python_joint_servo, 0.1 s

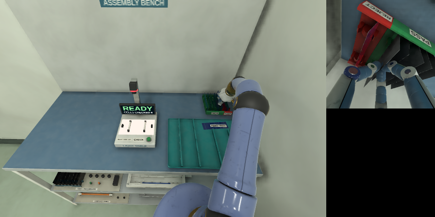R joints 23 59 2 59 12 37 -117, 739 -232 71, 45 -2 -89, 6 100 1, 0, tips 0 -7 147, 6 5 146, -6 5 146. Torso joints 570. Base. Head 0 46. Camera 21 151 736, 70 0 -72, 0 -100 0
arm.servo_j([0.401, 1.026, 0.038, 1.030, 0.203, 0.654, -2.034])
arm.gripper.move(0.000)
arm.move_thumb(0.000, -0.007, 0.147)
arm.move_index(0.006, 0.005, 0.146)
arm.move_middle(-0.006, 0.005, 0.146)
torso.move(0.570)
base.move(0.000, 0.000, 0.000)
head.move(0.000, 0.798)

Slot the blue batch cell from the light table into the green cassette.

arm.servo_j([0.389, 1.057, 0.023, 0.977, 0.193, 0.698, -2.016])
arm.move_thumb(0.000, -0.002, 0.144)
arm.move_index(0.001, 0.000, 0.143)
arm.move_middle(-0.001, 0.001, 0.143)
